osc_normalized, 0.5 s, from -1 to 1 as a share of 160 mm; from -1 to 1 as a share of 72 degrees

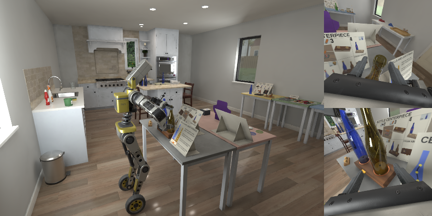R 346 -168 165, 64 71 -29, 74 -67 0, 85. L 432 -85 315, 72 -60 -34, -64 -77 0, 60. Base. Camera -366 -1578 777, 40 88 -26, 91 -42 0

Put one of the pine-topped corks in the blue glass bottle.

[0.000, 0.000, 0.000, 0.000, 0.000, 0.000, -0.55, -0.133, 0.341, 0.311, 0.038, 0.060, 0.045, -0.15, 0.000, 0.000, 0.000]
